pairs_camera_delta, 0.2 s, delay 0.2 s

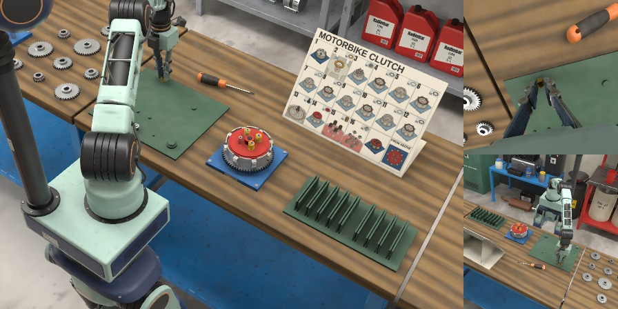R -229 -272 1893, -4 69 72, 83 42 -36, 18. Base. Camera 2113, 5 -69 -72

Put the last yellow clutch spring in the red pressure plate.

position x=+1 y=-12 z=-11 grip=-6 | base forward=+0 left=+0 turn_left=+0.0
